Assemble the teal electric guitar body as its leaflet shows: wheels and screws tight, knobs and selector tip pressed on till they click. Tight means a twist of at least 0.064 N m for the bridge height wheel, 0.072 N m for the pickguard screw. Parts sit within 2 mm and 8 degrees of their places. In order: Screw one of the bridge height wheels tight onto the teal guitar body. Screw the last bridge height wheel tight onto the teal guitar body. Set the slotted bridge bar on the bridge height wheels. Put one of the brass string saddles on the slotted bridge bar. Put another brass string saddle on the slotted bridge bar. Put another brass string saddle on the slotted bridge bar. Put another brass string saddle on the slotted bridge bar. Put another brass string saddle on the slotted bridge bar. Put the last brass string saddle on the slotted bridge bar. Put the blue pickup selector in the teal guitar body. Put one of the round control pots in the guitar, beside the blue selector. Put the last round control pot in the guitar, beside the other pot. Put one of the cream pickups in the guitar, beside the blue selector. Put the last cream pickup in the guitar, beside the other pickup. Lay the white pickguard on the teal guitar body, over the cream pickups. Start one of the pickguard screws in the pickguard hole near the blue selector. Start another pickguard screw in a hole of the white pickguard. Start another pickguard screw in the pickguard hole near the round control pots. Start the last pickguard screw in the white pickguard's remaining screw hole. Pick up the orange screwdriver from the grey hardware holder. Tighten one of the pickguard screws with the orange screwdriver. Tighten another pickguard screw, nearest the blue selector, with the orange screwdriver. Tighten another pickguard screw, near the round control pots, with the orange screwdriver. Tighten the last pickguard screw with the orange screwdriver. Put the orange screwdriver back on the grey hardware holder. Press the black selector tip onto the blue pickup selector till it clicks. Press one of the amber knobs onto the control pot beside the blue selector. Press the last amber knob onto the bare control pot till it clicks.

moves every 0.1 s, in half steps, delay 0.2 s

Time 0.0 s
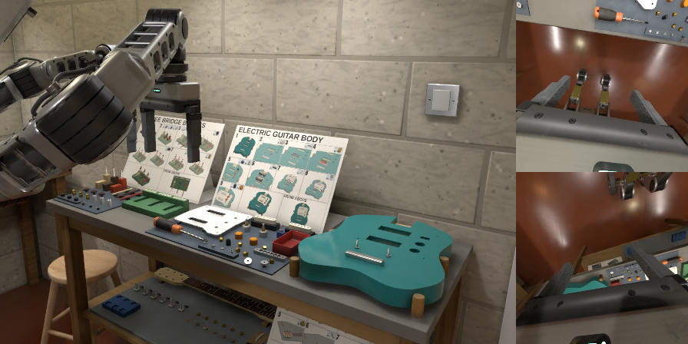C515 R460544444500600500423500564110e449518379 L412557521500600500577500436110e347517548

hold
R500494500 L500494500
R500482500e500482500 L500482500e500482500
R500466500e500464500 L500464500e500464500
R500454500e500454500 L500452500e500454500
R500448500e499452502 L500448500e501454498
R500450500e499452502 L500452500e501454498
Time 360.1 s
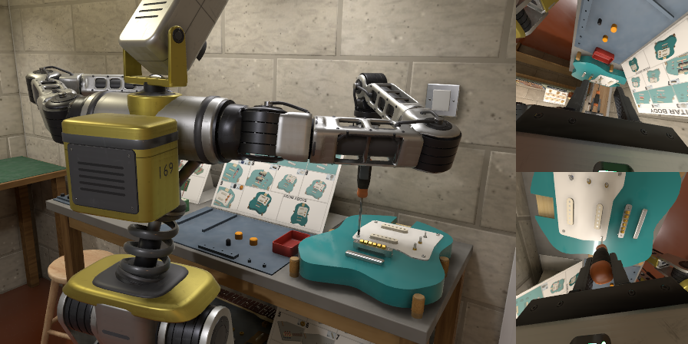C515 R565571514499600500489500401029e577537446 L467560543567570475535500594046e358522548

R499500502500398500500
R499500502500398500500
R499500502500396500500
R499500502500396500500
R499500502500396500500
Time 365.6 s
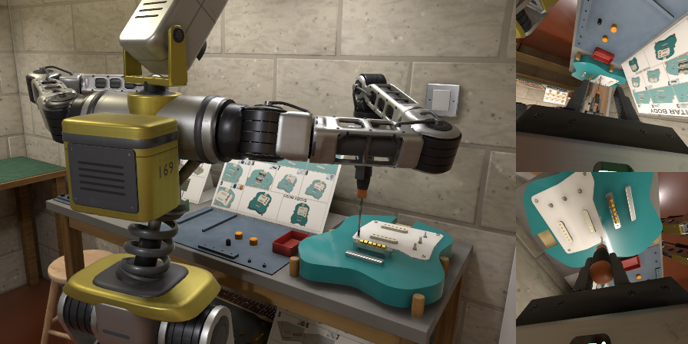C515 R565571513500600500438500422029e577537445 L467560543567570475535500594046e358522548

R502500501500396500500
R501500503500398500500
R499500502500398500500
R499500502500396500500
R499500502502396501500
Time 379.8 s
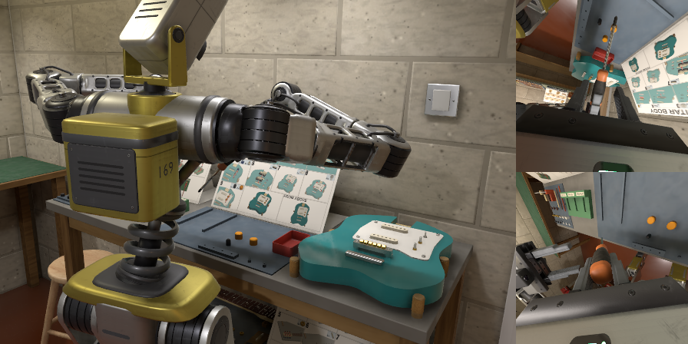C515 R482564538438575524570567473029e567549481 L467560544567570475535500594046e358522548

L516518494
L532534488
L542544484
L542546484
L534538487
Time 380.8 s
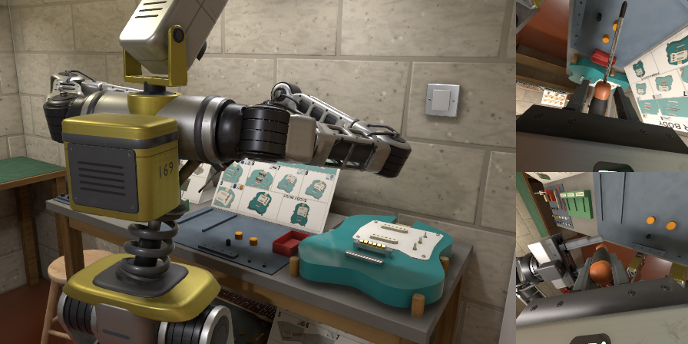C515 R483564538438575524570566473029e567549480 L478573539567570475535500594046e370524554

L500498500502500501460
L500500500500500500464
R502498501502498501500
hold
R500498500
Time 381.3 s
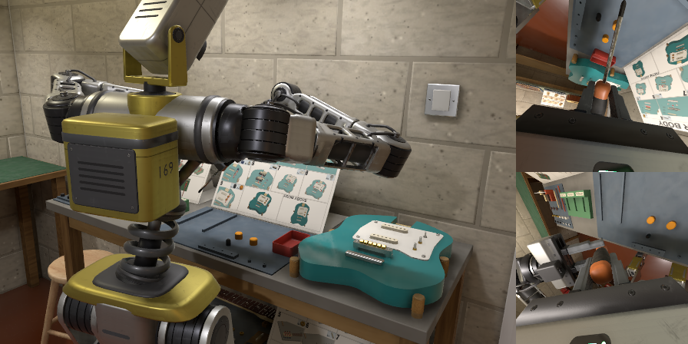C515 R483564538438575524570566473029e567549480 L478573539566571475535500594026e370523555

hold
R500500500500500500500
hold
hold
R500498500500500500521
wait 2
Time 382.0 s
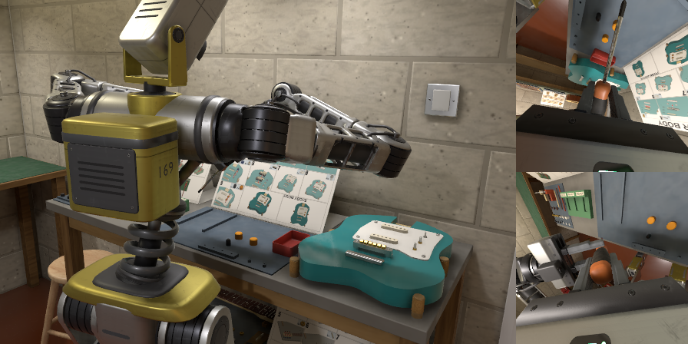C515 R483564538438575524570567473029e567549480 L478573539567571476535500594026e370523554

hold
R503498499
R518480495
R534460487
R546448481
R550446481 L498502499499496502500
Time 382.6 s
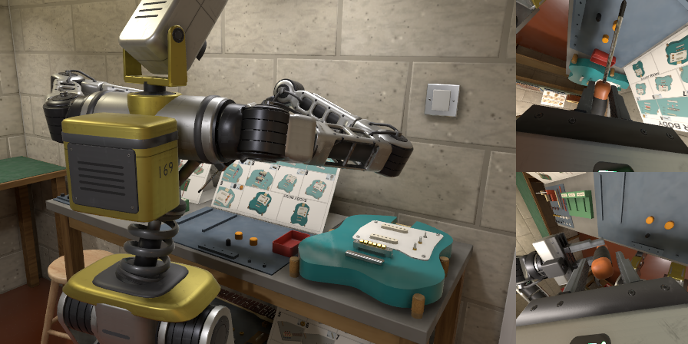C515 R485561537438575524570567473050e568548480 L478573539566571475535500594026e370524555

R544464485498500495500 L490510507501476507500
R534486487495500487500 L483516512503456512500
R527500488492498479500 L476518513502446514500
R527510490490500473500 L474518513501442516500e505480498
R528516491489500471500 L474518514499440517500
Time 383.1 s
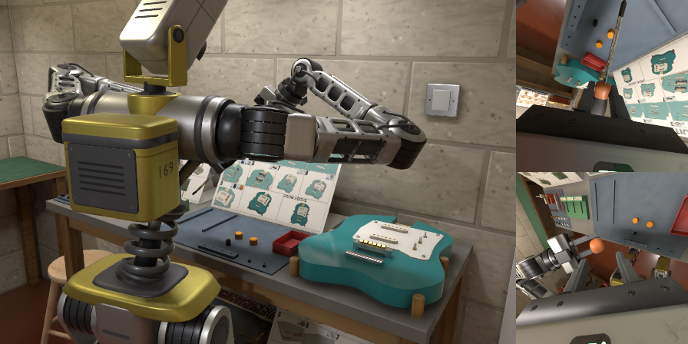C515 R497551532443579522574561472050e572542473 L476575541566575491513500599026e370519553

R531520490488500468500 L473520516497438516500
R532520488486500467500 L472520514495436515500
R530522487486500467500 L471520511493436515500
R532522488489500466500 L471520511491438516500e545492512
R532520488489500466500e493476516 L469522510489438515500e546490510
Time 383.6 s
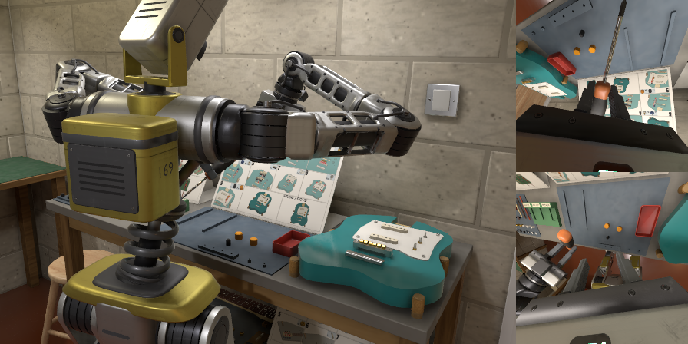C515 R505556529468594512588534466050e570536478 L468581544549584523457500590026e374516555

R532520488488500468500e492466514 L468522507488436512500e542494508
R531520490488500468500e493462510 L467522505486436511500
R521514492491500476500e493474510 L470520504487438509500
R511504496496500489500e495490506 L470520504485438509500
R503500499499500497500e500496500 L471520502484438506500
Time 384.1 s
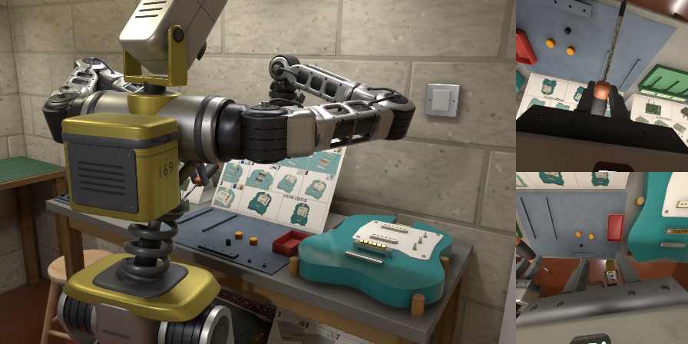C515 R513562526497600501593503464050e568529482 L459587547520592534414500551026e385515557

L471518500483438503500
L471520500482438501500
L473520501483438499500
L474520499483438499500
L476518500484438497500e478514499
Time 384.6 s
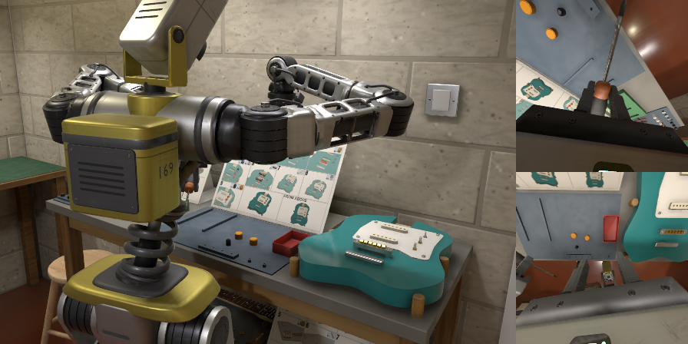C515 R514562526500600500593500464050e568527483 L451592547499597524400501494026e387519559

L478520499485438493500e473512496
L480520500486438492500
L485522500485438489500
L487522499486438487500
L487532499491454491500
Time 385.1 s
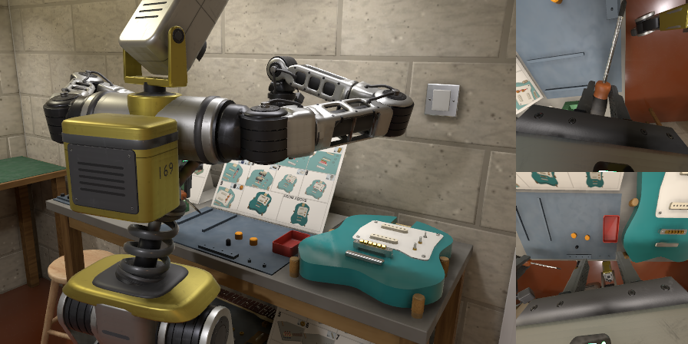C515 R514562526500600500593500464050e568527483 L445598547495600507421500439026e381524558

L486548502495476496500
L488560503
L493564501
L497564501e512530503
L500562500e514526504
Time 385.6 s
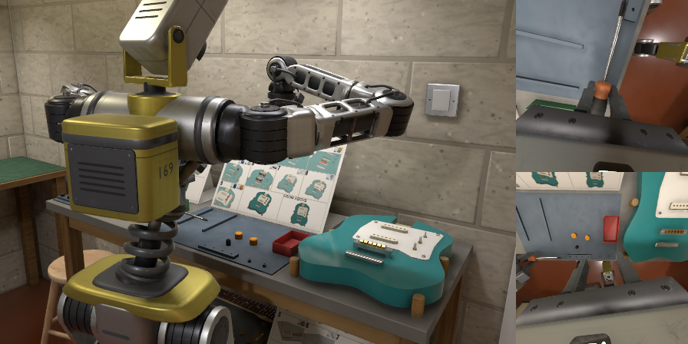C515 R514562526500600500593500464050e568527483 L442610547500600500442500419026e374532557

L501548498e510522502
L500532500e506516501
L500518500
hold
hold
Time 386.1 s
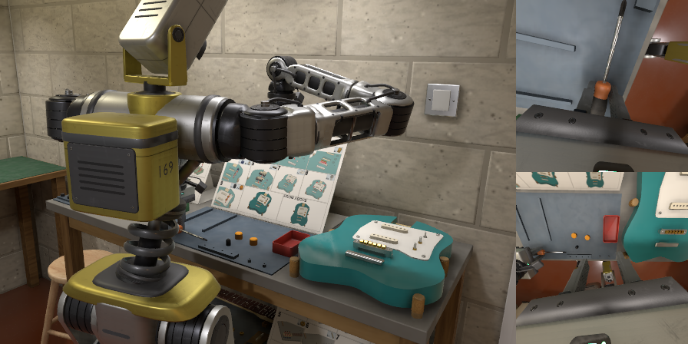C515 R514562526500600500593500464050e568527483 L442623547500600500442500419026e377539557

R479526502500498500496e493496510 L500502500500500500518
R457552502500498500490e488500521 L500498500
R443568505500498500500e480512535 L500472500
R436576506500498500493e473528545 L500438500
R432580504500496500500 L498414499
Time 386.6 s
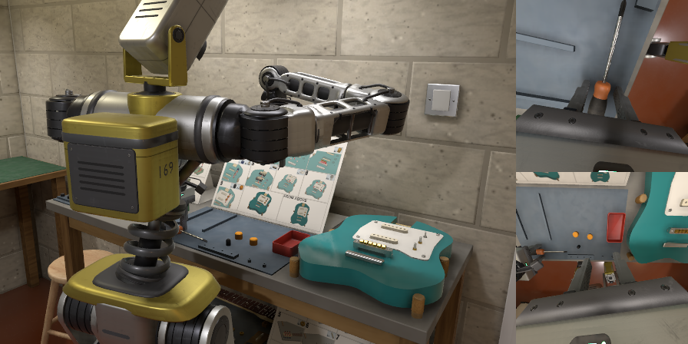C515 R508569526500600500594500465040e567527485 L442623547500600500442500419044e377539557

R432580504500496500494 L493404501
R432580504 L475404506
R434580505502498501496 L456410509e441454471
R441584504502496501500 L435426512e422466458
R453588503 L419444518e415484446
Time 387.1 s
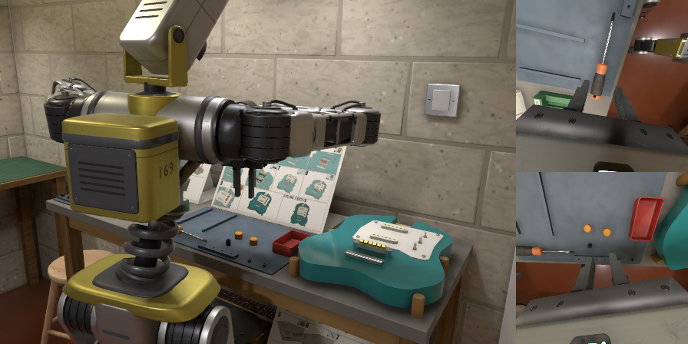C515 R489592528500600500595499468023e557537498 L438599548500600500442500419044e370528555

R471580502 L409460520
R488566501 L403468520
R497538501 L402470521
L402470521
L401470523
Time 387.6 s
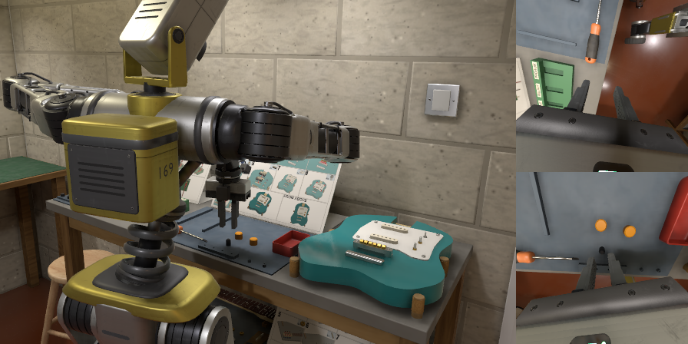C515 R481612528500600500595500469023e548549504 L415585553500600500442500419044e347525539

L402472521
L412476519
L429480516
L458488510
L485496504
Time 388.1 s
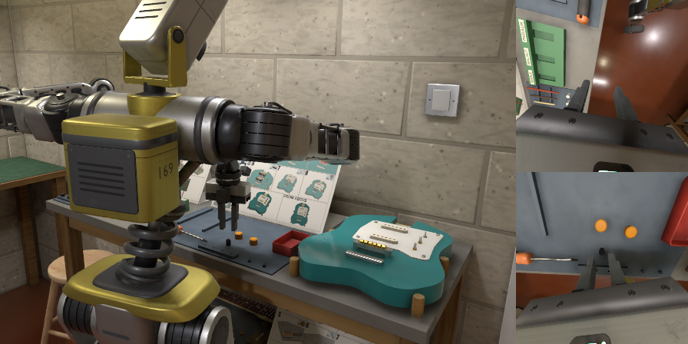C515 R481613528500600500595500469023e548550504 L390578559501600500442500419044e332532519

hold
hold
R500524500
R500546500
R500550500
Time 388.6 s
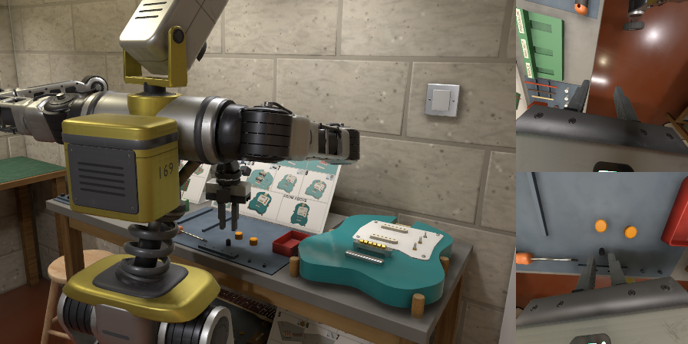C515 R481613529500600501595500469023e548550504 L386577560500600500442500419044e330533516

R498538499
R498522499
hold
hold
R502498501500500500477
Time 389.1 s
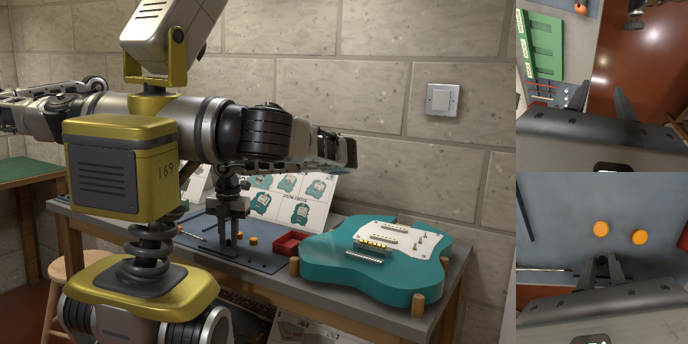C515 R480623528500600500595500469023e547555503 L386577560500600500442500419044e330533516

hold
R500500500
hold
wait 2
R500472500
R500440500
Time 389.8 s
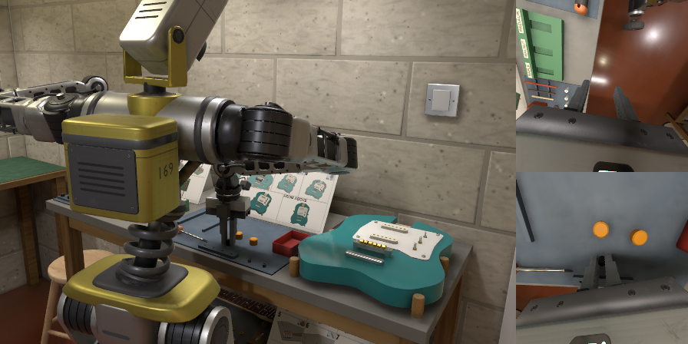C515 R480623529500600500595500469013e547555503 L386577560500600500442500419044e330533516

R504416500
R512410499
R540428494e538450480
R573454489e558462454
R594480488
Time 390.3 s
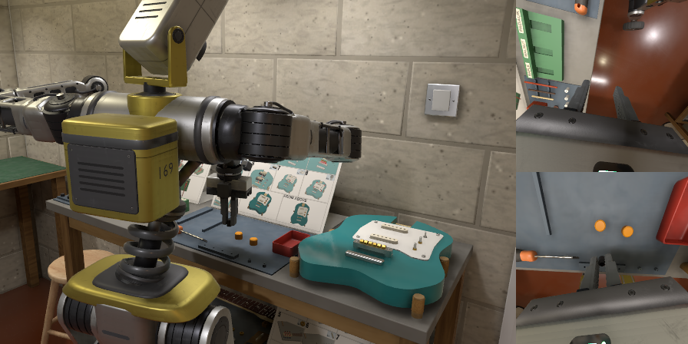C515 R482607528500600501595500469013e549547504 L386577560500600500442500419044e330533516

R600494488
R601500487
R601500487
R601502487
R601502487
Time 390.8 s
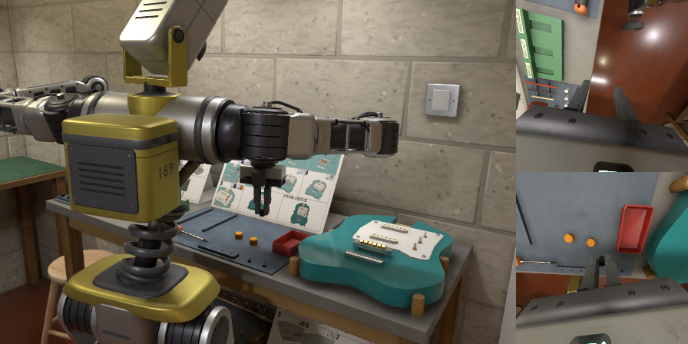C515 R506600525500600500595500469013e566541486 L386577560500600500442500419044e330533516

R601500487
R601500487
R601500487e516484431
R601500487
R602500487
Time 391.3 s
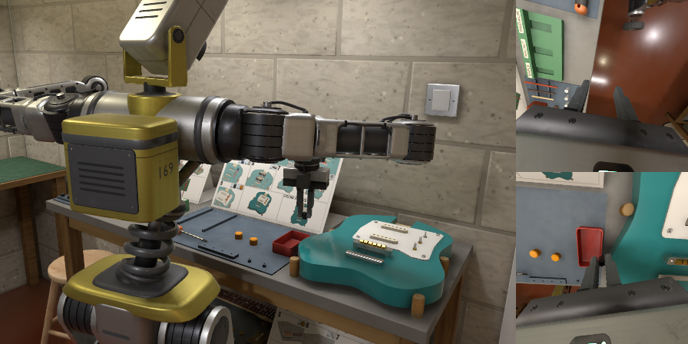C515 R533601521500600500595500469013e575539463 L386577560500600500442500419044e330533516

R602500487
R601500487
R600500488
R600500488
R601500487
